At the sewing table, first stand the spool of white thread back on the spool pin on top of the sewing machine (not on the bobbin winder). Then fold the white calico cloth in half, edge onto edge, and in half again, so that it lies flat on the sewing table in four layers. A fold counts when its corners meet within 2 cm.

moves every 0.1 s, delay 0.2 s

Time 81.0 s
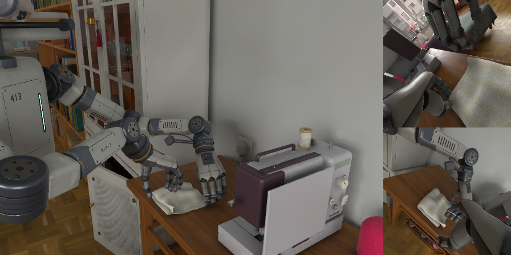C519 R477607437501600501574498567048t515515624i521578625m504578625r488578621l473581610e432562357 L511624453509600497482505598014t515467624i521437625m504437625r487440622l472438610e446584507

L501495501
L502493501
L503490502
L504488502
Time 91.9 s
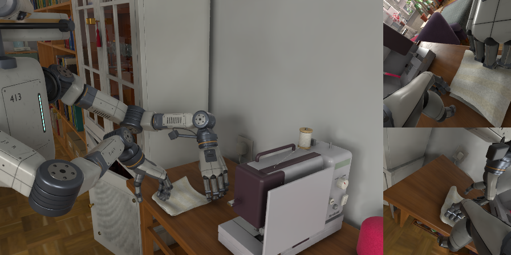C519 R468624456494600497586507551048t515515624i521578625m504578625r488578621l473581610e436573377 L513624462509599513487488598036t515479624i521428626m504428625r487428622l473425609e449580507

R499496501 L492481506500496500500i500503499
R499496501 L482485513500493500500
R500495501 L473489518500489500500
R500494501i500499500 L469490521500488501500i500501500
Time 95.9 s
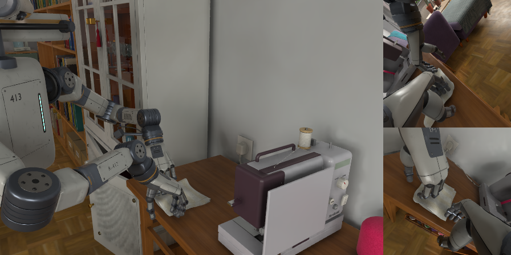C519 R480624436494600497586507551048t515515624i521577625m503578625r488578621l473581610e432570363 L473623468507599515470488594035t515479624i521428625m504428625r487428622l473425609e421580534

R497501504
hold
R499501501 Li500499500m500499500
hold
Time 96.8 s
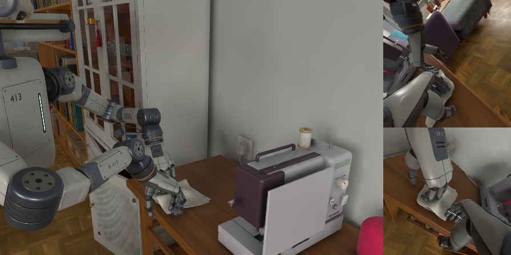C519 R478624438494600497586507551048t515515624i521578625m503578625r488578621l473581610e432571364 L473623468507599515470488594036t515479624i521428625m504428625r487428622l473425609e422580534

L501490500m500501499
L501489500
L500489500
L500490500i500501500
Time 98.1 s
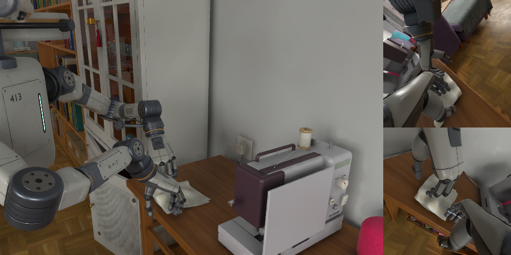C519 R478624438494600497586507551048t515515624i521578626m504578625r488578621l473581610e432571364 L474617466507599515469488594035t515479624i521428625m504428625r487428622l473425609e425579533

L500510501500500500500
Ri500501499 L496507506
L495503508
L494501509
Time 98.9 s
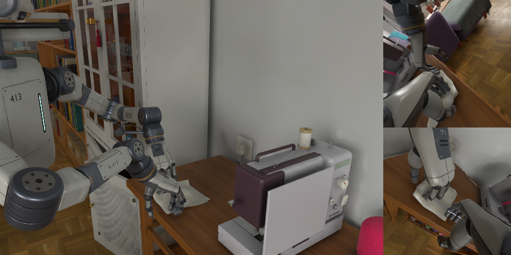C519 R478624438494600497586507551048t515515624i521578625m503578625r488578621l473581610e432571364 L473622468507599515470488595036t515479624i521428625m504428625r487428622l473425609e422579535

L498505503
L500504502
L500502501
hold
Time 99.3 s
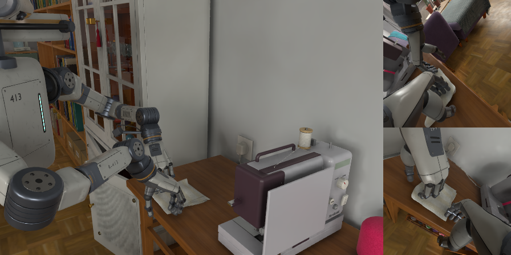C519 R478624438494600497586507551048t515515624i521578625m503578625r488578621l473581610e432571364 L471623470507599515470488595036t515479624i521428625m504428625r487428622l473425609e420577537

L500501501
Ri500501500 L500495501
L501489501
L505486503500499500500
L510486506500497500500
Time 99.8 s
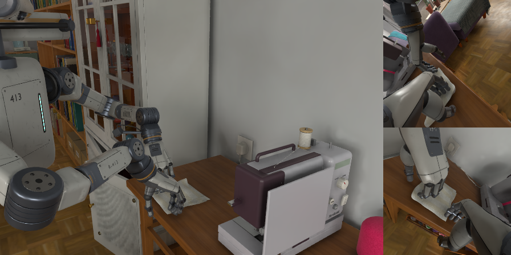C519 R478624438494600497586507551048t515515624i521577626m503578625r488578621l473581610e432571364 L471622471507599515470488595036t515479624i521428625m504428625r487428622l473425609e420577537

L516489510500494500500
L522493513500493500500
L524495515500493500500
L523496515500493500500
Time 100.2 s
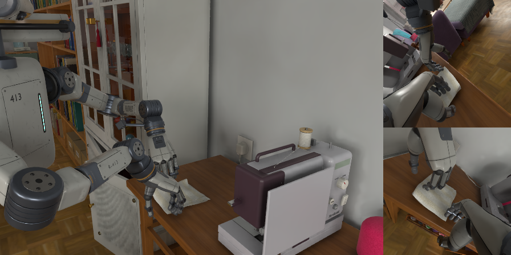C519 R478624438494600497586507551048t515515624i521577625m503578625r488578621l473581610e432571364 L475617473506599515466488593036t515479624i521428625m504428625r487428622l473425609e422575537

L519496512500493500500
L516497509500495500500
L509499505
L502500502500499500500
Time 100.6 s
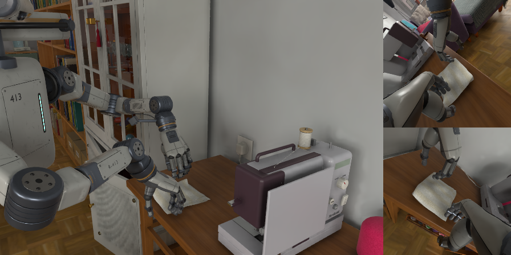C519 R478624438494600497586507551048t515515624i521577625m504578625r488578621l473581610e432571364 L485615479504599516456488589036t515479624i521428625m504428625r487428622l473425609e424575536

hold
L500500500
hold
hold
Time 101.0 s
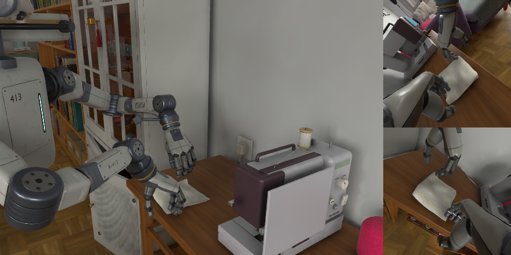C519 R478624438494600497586507551048t515515624i521577625m504578625r488578621l473581610e432571364 L487614481503599516454488588036t515479624i521428625m504428625r487428622l473425609e425575536

L501503505
Ri500502500 L502506510
L503507511
L503507509
L502508506
L501508502
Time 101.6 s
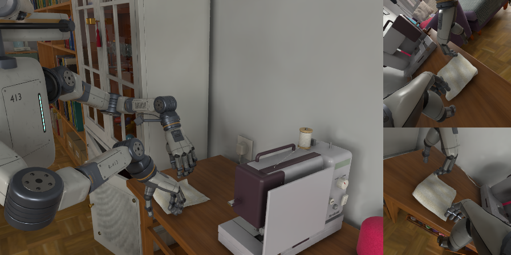C519 R478624438494600497586507551048t515515624i521578625m504578625r488578621l473581610e432571364 L488616484504599516454488588036t515479624i521428625m504428625r487428622l473425609e424574537

Ri500501500 L501507499
L501506497
L502505497
L502505497
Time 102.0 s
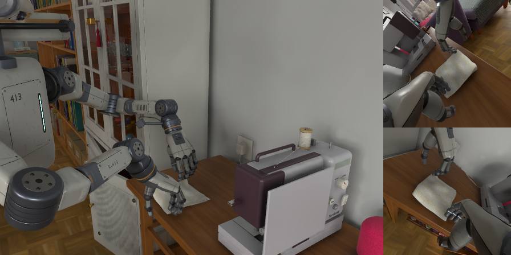C519 R478624438494600497586507551048t515515624i521578625m503578625r488578621l473581610e432571364 L488620485503599516454488588036t515479624i521428625m504428625r487428622l473425609e423575537

L502505497
L502505497
L502505498
L501504499
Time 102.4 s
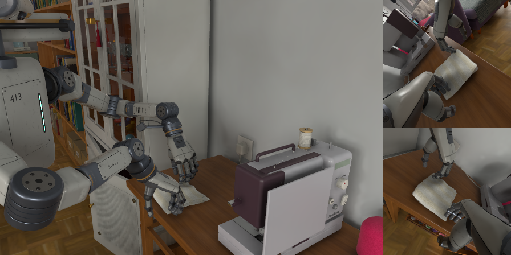C519 R478624438494600497586507551048t515515624i521578625m503578625r488578621l473581610e432571364 L489622484503599516454487588036t515479624i521428625m504428625r487428622l473425609e424576536

hold
L500501500i500499500
hold
L500501500
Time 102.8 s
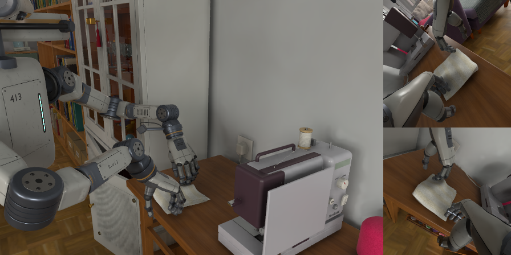C519 R478624438494600497586507551048t515515624i521578625m503578625r488578621l473581610e432571364 L489623483504599516454488588035t515479624i521429625m504428625r487428622l473425609e424577535

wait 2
R500494500
R502487501i500501501
R508486508
R513489516i500499500 Li500498501
R519493521
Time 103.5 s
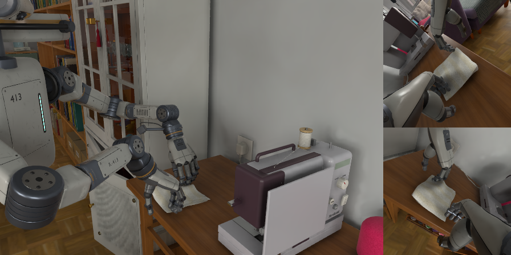C519 R478621438494600497586507551048t515515624i521579625m503578625r488578621l473581610e433570364 L489623483504599516454488588035t515479624i521429625m504428625r487428622l473425609e424577535

R522497524e513492529
R523499526
R523500526 Li500498500
R522501524
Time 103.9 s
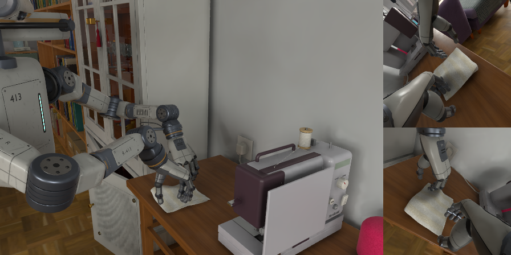C519 R486618447493600497586508551048t515515624i521578626m503578625r488578621l473581610e438567374 L489623483504599516454488588036t515479624i521428626m504428625r487428622l473425609e424577535

R519503522
R513507515 Li500498500
R505510507
R502511502500500499500
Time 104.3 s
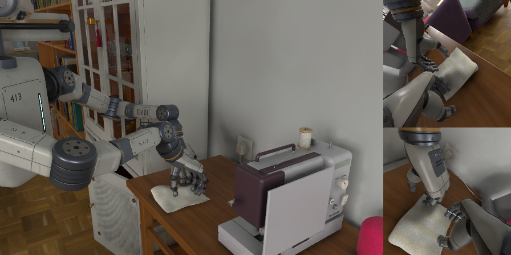C519 R495619457493600497586508551048t515515624i521578626m503578625r488578621l473581610e441565389 L489623483504599516454488588036t515479624i521428625m504428625r487428622l473425609e424577535

R500510501
R500507500
hold
R501501498m501500500
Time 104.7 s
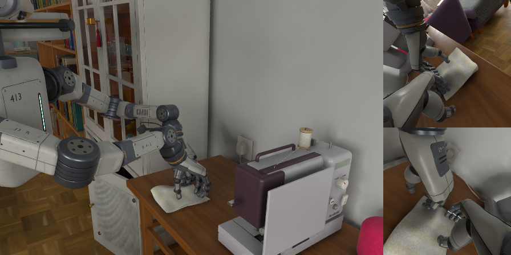C519 R497623459493600496586508551048t515515624i521578626m503578625r488578621l473581610e441567392 L489623483504599516454488588036t515479624i521428625m504428625r487428622l473425609e424577535

R502501496
R503501495
R503501494m500500501
R503501494
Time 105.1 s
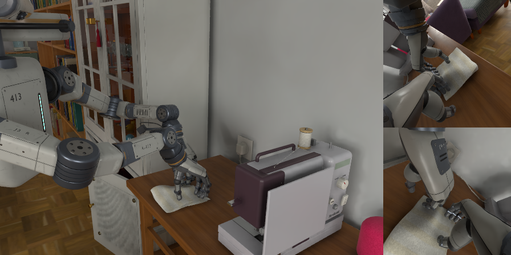C519 R497623459494600497586507551047t515515624i521577625m504578625r488578621l473581610e441567392 L489623483504599516454488588036t515479624i521428625m504428625r487428622l473425609e424577535

R503501495
hold
hold
hold
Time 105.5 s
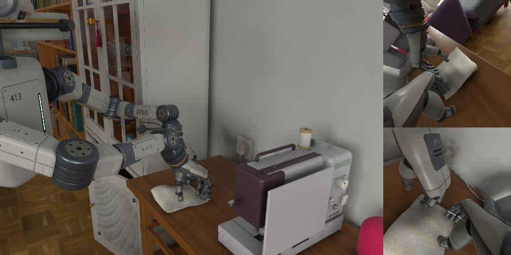C519 R498623457494600497586507551047t515515624i521577625m504577625r488578621l473581610e441567390 L489623483504599516454488588036t515479624i521427625m504428625r487428622l473425609e424577535

Rm499501500 L500495500
Ri499501500 L500489500
L499483500i500501500
L497479501
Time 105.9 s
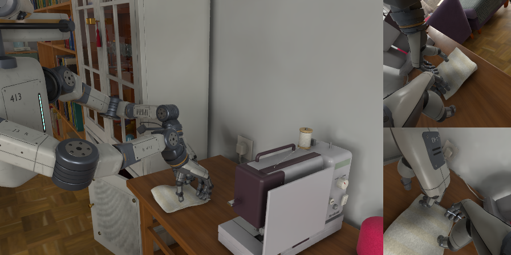C519 R499623456494600497586507551047t515515624i521577625m504577625r488578621l473581610e441567390 L489623483503599516454488588036t515479624i521427625m504428625r487428622l473425609e424577535

R500497499m500501500 L495475502
R500491499 L492471503
R500486498 L492474503
R498483496i501500500e504486490 L493479502
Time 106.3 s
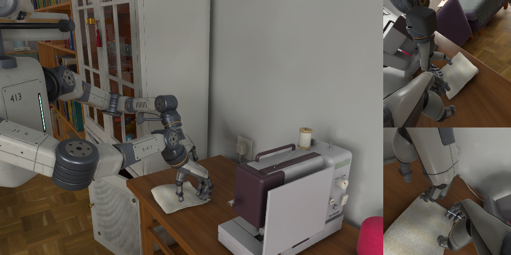C519 R499623456494600496586507551048t515515624i520578625m504578625r488578621l473581610e441567390 L488614484504599516454488588036t515479624i521428625m504428625r487428622l473425609e425573537

R496481490e505481484 L496488501
R494480485e503485480
R493479482e500489477
R493479483
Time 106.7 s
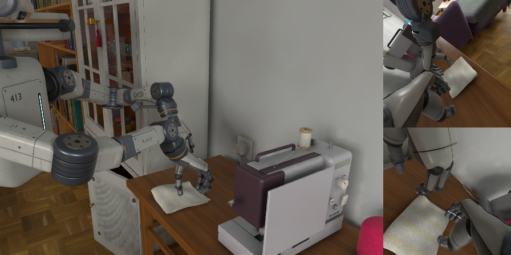C519 R498616454494600496586507551048t515515624i521578625m504578625r488578621l473581610e442562386 L485605485504599516454488588036t515479624i521428625m504428625r487428622l473425609e424568540

R494482486
R495487489
R498492494
hold
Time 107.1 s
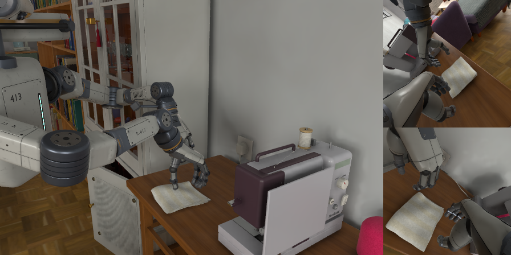C519 R495607447494600497586507551048t515515624i521578625m504578625r488578621l473581610e442558377 L485605485504599516454488588036t515479624i521428625m504428625r487428622l473425609e424568540

hold
hold
R493503498502504501500 L494504495500502500500
R487507496505507502500 L488508488500505500500
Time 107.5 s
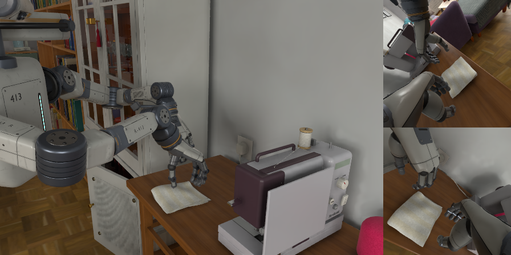C519 R494605445494600496586507551048t515515624i521578625m504578625r488578621l473581610e442557375 L485605485504599516454488588036t515479624i521428625m504428625r487428622l473425609e424568540

R483509495506510503500 L484510484500506500500
R480509494507511503500 L482512482500507500500
R478510494508512503500 L481513482500507500500
R478511493508512503500 L481513482500507500500
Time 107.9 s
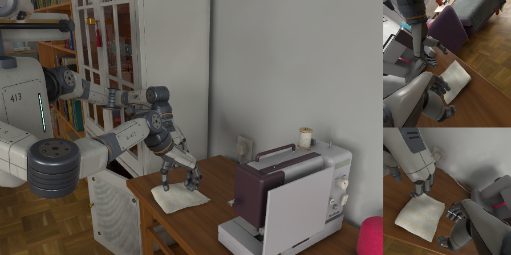C519 R489608444491600503590507543048t515515624i521578625m504578625r488578621l473581610e440560371 L481608480504599516459488590036t515479624i521428625m504428625r487428622l473425609e423569540

R480511494507511503500 L485514486500506500500
R483512495505509503500 L490515490500504500500
R488512497503506503500e493508493 L495514494500502500500
R493512499502503501500e496505497 L498513498
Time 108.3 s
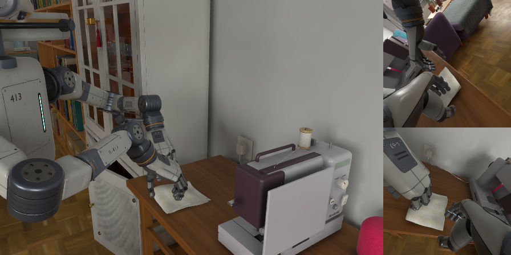C519 R479613442489598518597506525048t515515624i521578625m504578625r488578621l473581610e434566364 L472614473506599515469487594036t515479624i521428625m504428625r487428622l473425609e422572539

R496511500 L499512500
R498510500 L499512499
R499510499 L500512499
R499509500 L500511500
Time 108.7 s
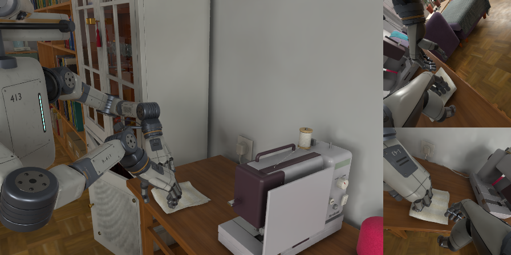C519 R476618441489597521597507522048t515515624i521578625m504578625r488578621l473581610e432569362 L471620472507599515470487595036t515479624i521428625m504428625r487428622l473425609e420575538

R499506500 L500506500
L500502500
hold
hold
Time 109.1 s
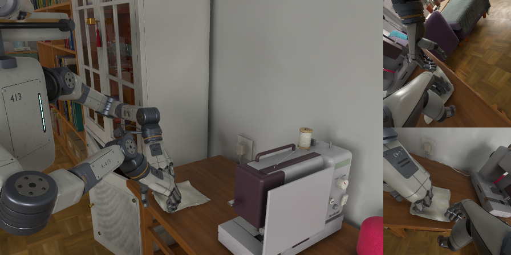C519 R476621441488597521597507522048t515515624i521578625m504578625r488578621l473581610e431571362 L471623471507599515470487595036t515479624i521428625m504428625r487428622l473425609e420576537

R500503501 Lm500500501
R499506503
R499507503
R500507501
R499504501
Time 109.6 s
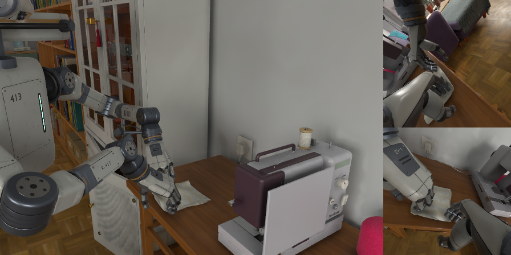C519 R475622442489597521597507522048t515515624i521578625m504578625r488578621l473581610e431572362 L471623471507599515470488595035t515479624i521428625m504428626r487428622l473425609e420576537

R498501503
R498501504
R498501504500500501500
R498501504 Lm500499499
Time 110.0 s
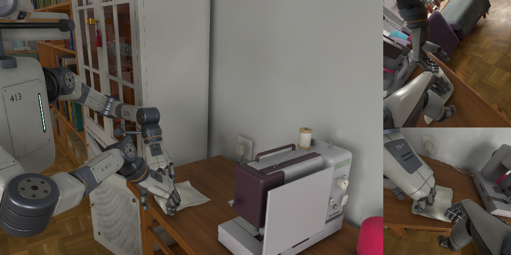C519 R475624443489597521597507522048t515515624i521578625m504578625r488578621l473581610e431573363 L471623471507599515470487595035t515479624i521428625m504428626r488428622l473425609e420576537

R498500504m501500501
R497500504
R497501504499500500500 Li501499500
R498501504496500499500
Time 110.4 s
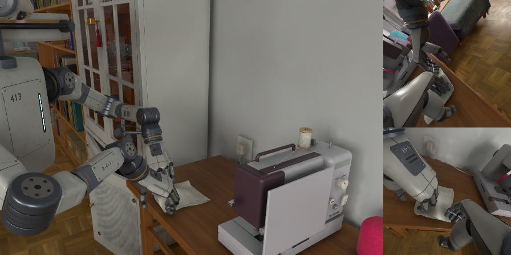C519 R474623444488597521597507521048t515515624i521578625m504578625r488578621l473581610e431573364 L471623471507599515470487595036t515479624i521428625m504428625r487428622l473425609e420576537

R499501503493499499500
R500501502491499498500 Lm500500501
R500502502491499498500 Li500499500
R499502503491499498500i500499500m499501500 Li499499500
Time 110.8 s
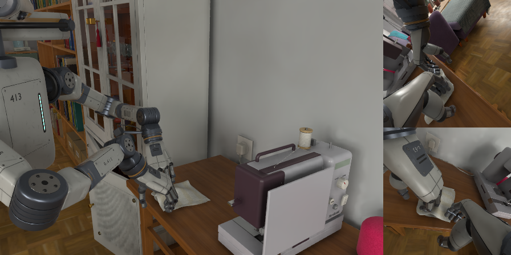C519 R473624446489599513597507522048t515515624i521578625m505577625r488578621l473581610e433573367 L471623471507599515470487595036t515479624i522428625m504428625r488428622l473425609e420576537

R499501502492499498500
R499502501495500499500
Rm500501500 Li500499501
hold
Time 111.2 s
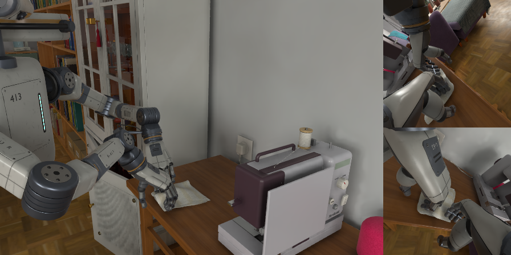C519 R473624446493600502597507522048t515515624i521578625m504578625r488578621l473581610e436572373 L471623471507599515470487595036t515479624i521428625m504428626r487428622l473425609e420576537

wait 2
L500498501i500499500
L500495501
L500492501
R500501500 L499491501
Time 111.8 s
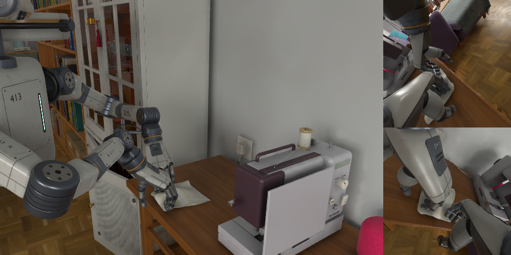C519 R473624446493600500597507521048t515515624i521578625m504578625r488578621l473581610e436572373 L471623471507599515470487595036t515479624i521428626m504428626r488428622l473425609e420576538

Ri499500500 L499489500i500501500
Rm501500500 L499488500
L498488501
L498489501
